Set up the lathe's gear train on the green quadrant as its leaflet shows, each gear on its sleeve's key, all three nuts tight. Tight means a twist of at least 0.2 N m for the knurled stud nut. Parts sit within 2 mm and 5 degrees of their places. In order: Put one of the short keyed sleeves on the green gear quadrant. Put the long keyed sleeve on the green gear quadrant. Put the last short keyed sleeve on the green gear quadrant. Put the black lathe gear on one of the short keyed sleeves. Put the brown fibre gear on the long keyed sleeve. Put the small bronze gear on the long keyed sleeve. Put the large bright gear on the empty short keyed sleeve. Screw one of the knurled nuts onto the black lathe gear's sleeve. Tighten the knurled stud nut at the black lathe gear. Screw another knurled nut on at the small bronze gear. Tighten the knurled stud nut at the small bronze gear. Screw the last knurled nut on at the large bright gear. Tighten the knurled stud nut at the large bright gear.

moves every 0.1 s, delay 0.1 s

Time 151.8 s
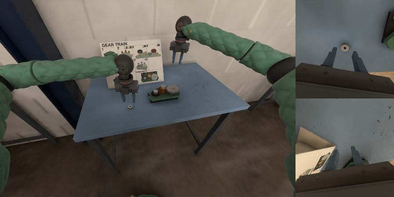C543 R550585436501600494590496456035e635551342 L480606360497600498600502493044e350557337

R518492531
R513493522
R507494513
R504496506
hold
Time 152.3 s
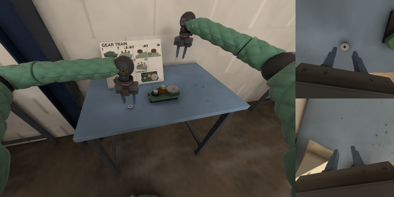C543 R558582449502600494590496456035e630548345 L480607359497600498600502495044e350557337

L501499499
hold
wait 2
R499499498
L499499499
R499499499
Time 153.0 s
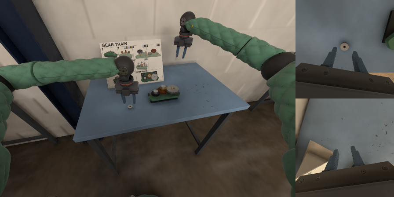C543 R558582449502600494590496456035e630548346 L481607360497600498600502495044e350557337

hold
hold
hold
L501503499
L501508499
L500516499
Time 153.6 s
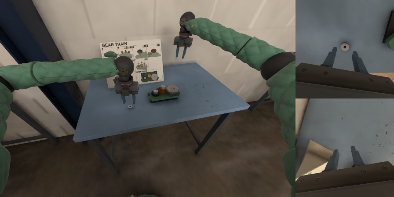C543 R558582449502600494590496456035e630548346 L480607360497600498600502495044e350558337

L500521499
L501518499
L501511499e501505501
L500505499
hold
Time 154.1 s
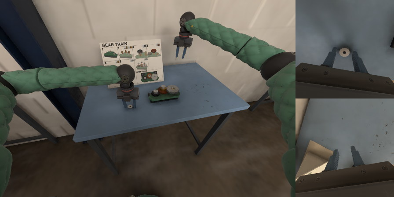C543 R558582449502600494590496456035e630548346 L481617359498600498600502495044e350562337

hold
hold
L501498499500500499460
L501498499500500500460
L500499499500500500460
